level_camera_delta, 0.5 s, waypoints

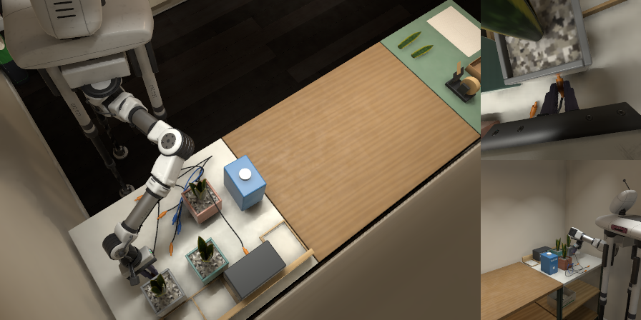R -255 1414 209, 37 90 -23, -80 18 -57, 12. Base. Camera 1465, 3 91 42, 100 -4 0

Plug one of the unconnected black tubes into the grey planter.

R505500492497500498488 B500500500
